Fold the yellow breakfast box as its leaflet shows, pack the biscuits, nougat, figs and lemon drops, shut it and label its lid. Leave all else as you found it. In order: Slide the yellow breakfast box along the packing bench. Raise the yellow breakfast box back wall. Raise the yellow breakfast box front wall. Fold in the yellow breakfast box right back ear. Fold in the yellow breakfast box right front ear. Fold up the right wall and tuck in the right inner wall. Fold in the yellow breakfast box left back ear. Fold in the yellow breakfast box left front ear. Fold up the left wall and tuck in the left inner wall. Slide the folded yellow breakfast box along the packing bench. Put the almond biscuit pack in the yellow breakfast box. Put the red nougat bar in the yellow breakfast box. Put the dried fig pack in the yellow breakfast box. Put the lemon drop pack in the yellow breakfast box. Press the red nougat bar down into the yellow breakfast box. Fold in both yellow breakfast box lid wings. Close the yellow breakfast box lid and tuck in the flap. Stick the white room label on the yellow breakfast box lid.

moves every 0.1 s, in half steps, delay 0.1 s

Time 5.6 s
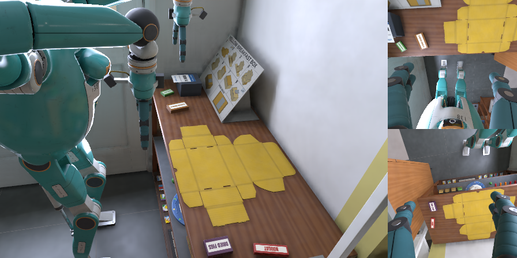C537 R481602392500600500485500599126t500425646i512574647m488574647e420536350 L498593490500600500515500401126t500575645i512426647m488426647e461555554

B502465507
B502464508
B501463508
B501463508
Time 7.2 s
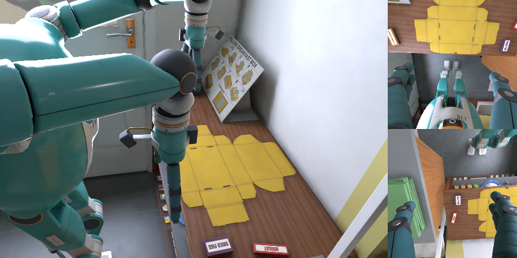C537 R499602346500600501477499597126t500425646i512574647m488574647e441536299 L508593446500600500523500403126t500575645i512426647m488426647e467555506

R500500502
hold
hold
hold
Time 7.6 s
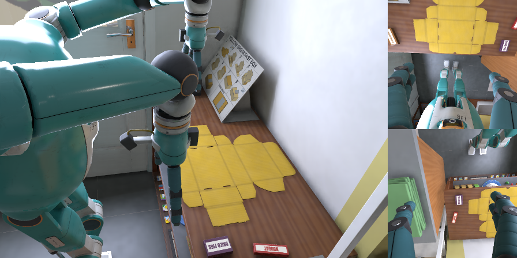C537 R499602346500600500477500597126t500425646i512574647m488574647e442536298 L508593445500600500523500403126t500575645i512426647m488426647e467555504

hold
hold
hold
hold
E500507
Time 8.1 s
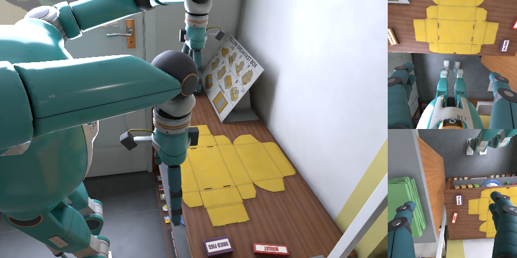C537 R499602346500600500477500597126t500425646i512574647m488574647e442536298 L508593445500600500523500403126t500575645i512426647m488426647e467555504

E500526
E500548
E500557
E500544
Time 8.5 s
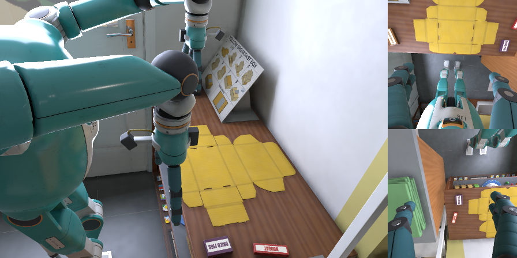C537 R499602346500600500477500597126t500425646i512574647m488574647e442536298 L508593445500600500523500403126t500575645i512426647m488426647e467555504

hold
hold
hold
hold
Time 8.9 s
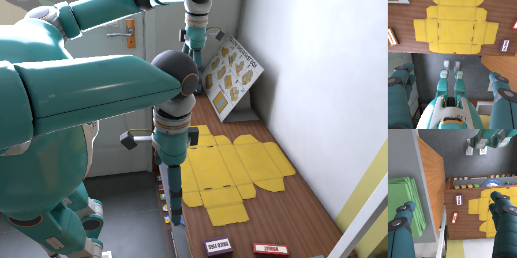C537 R499602346500600500477500597126t500425646i512574647m488574647e442536298 L508593445500600500523500403126t500575645i512426647m488426647e467555504

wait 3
Lt500503499i500497499m500497499
Lt500512493i500488494m500488494
Lt500521486i500479487m500479487
Lt500523482i500476484m500476484
Lt500517486i500481487m500481487
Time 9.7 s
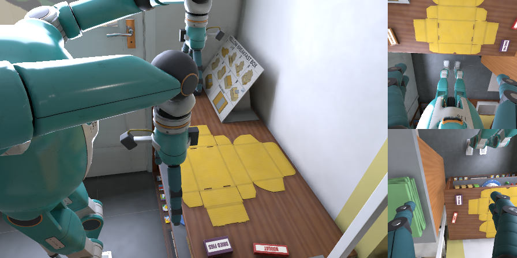C537 R499602346500600500477500597126t500425646i512574647m488574647e442536298 L508593445500600500523500403126t500590637i512412639m488412639e467555504

hold
hold
hold
hold
L500504498498498501500
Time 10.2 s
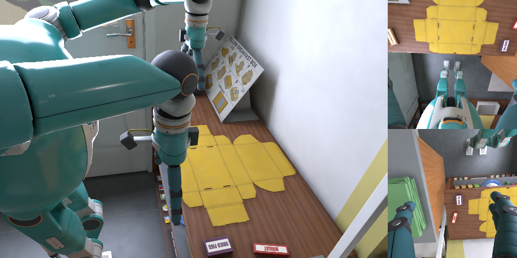C537 R499602346500600500477500597126t500425646i512574647m488574647e442536298 L508593445500600500523500403126t500602626i512397629m488397629e467555504

L499512496488492505500
L500522490477480511500e497518522
L501530486465468518500e492524533
L503532480453454526500e490536543
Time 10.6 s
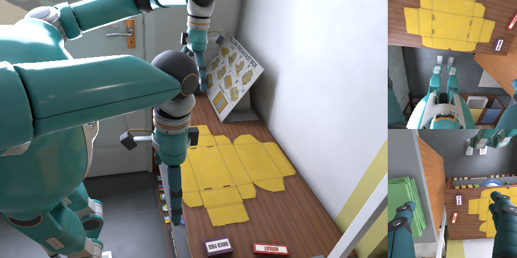C537 R499602346500600500477500597126t500425646i512574647m488574647e442536297 L508596443495599488534490406126t500602626i512397629m488397629e467557506

L510528478442442533500e483546552
L521522482436430542500e478554556
L535512492434420550500e473556559
L551504508435416554500e467558560
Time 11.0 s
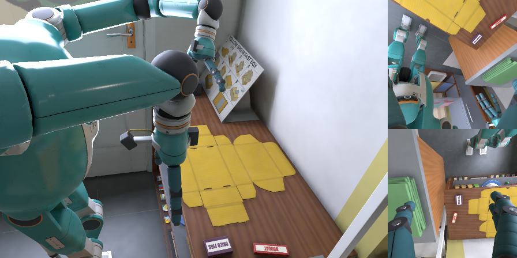C537 R499602346500600500477500597126t500425646i512574647m488574647e442536298 L511601438486580442577472443126t500602626i512397629m488397629e463566517

L567500529435412556500e461556558
L578500552438412559500e458552556
L580506571443420556500e460546548
L574516578451430550500e462540538
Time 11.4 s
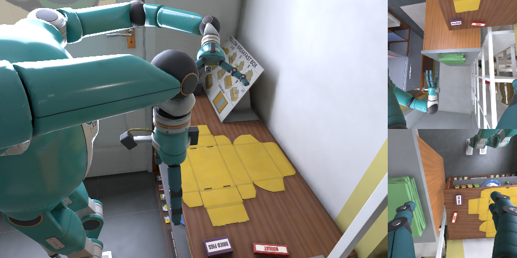C537 R499602346500600501477500597126t500425646i512574647m488574647e442536298 L527601445509542410599503512126t500602626i512397629m488397629e456578529

L562514575461442540500e466528531
L545516562472456530500e474522522
L527514542481472520500e484516515
L512504519
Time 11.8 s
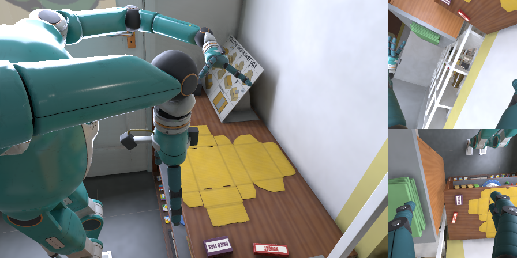C537 R499602346500600500477500597126t500425646i512574647m488574647e442536298 L540604460536525410582538543126t500602626i512397629m488397629e449585536

hold
L500500498500500500500
hold
hold
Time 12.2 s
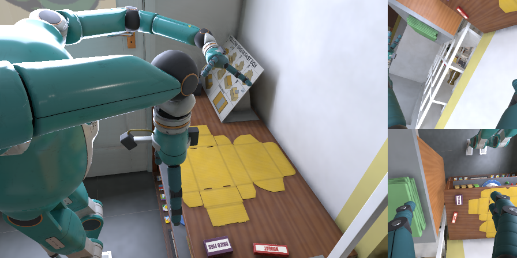C537 R499602346500600500477500597126t500425646i512574647m488574647e442536298 L541604461538523411580540545126t500602626i512397629m488397629e448586537

L500498500
L504494499496498499500
L511484497489494502500
L517476496485490503500
L523466497479486503500e502498499
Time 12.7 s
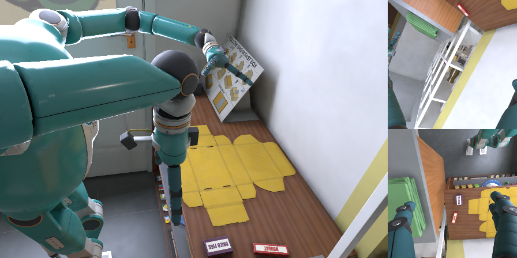C537 R499602346500600500477500597126t500425646i512574647m488574647e442536298 L542602461540520411579542545126t500602626i512397629m488397629e448586537

L529460499472482506500e502498499
L536454505469478509500e503504497
L541452510464476514500e503510495
L545454517459472517500e503510495
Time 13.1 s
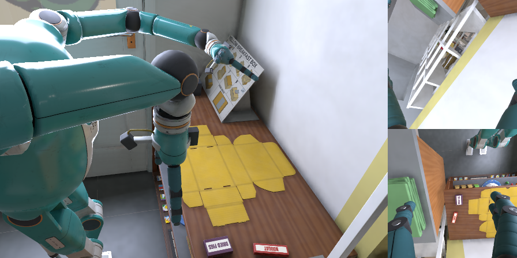C537 R499602346500600500477500597126t500425646i512574647m488574647e442536298 L549593461551505414570555545126t500602626i512397629m488397629e449586536

L549460526456470520500e505512495
L550468531455470524500e505514495
L551482535456468530500e506514493
L549494537454468536500e506514493
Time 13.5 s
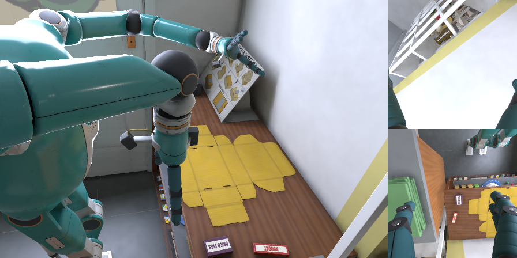C537 R499602346500600500477500597126t500425646i512574647m488574647e442536298 L560584466569489429550578537126t500602626i512397629m488397629e450588535

L544510538453470540500e506514493
L537530534456474545500
L527542525457478549500
L517552514458482554500
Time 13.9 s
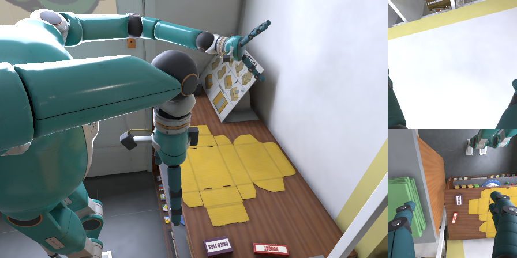C537 R499602346500600500477500597126t500425646i512574647m488574647e442537297 L570586475586493449516598514126t500602626i512397629m488397629e451591533

L507564504462486557500e504512491
L498598510473484561500
L486640532488480567500
L472652549498476567500e497502503
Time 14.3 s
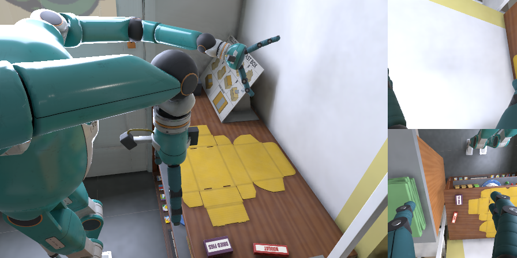C537 R499602346500600500477500597126t500425646i512574647m488574647e442536298 L572603477589520459472595486126t500602626i512397629m488397629e452594532

L459642552503476564500e497496505
L451622550504476559500e497498503
L445608546503476554500e498500501
L444588542503478546500e498498501
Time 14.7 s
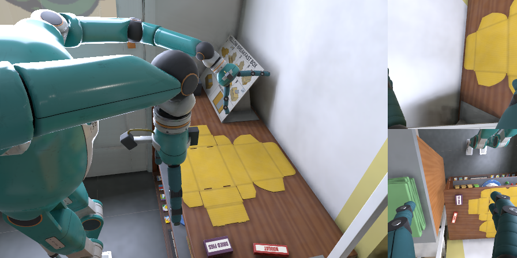C537 R499602346500600500477500597126t500425646i512574647m488574647e442536297 L564635489575561475434572478126t500602626i512397629m488397629e451595532

L448572537505482540500
L454558530504484534500
L462542522504488526500
L473528516504492517500
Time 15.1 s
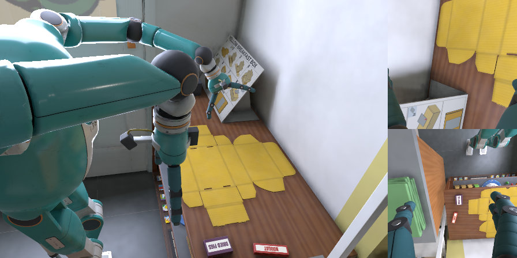C537 R499602346500600500477500597126t500425646i512574647m488574647e442536298 L552652497556582486419550468126t500602626i512397629m488397629e450595533

L486514509502496509500
L495504503501498504500
hold
hold
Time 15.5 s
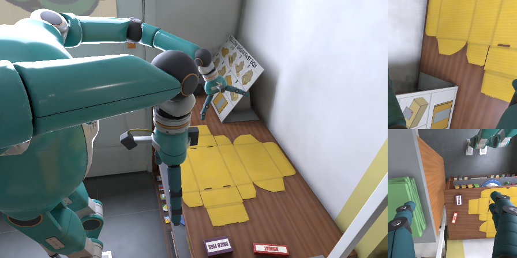C537 R499602346500600500477500597126t500425646i512574647m488574647e442536298 L548656500549587490417543466126t500602626i512397629m488397629e450595533

hold
Rt500498499i500502499m500502499
Rt500491495i500509496m500509496
Rt500482488i500519489m500519489
Rt500476482i500524484m500524484
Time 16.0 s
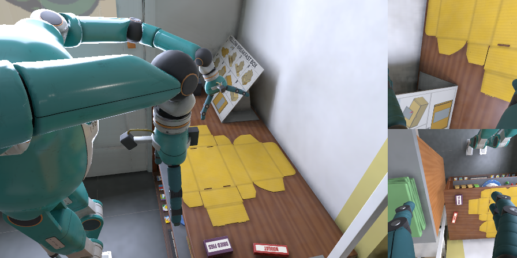C537 R499602346500600500477500597126t500423644i512576646m488576646e442536298 L548656500549587490417543466126t500602626i512397629m488397629e451595533

Rt500480484i500521485m500521485
Rt500489490
hold
hold
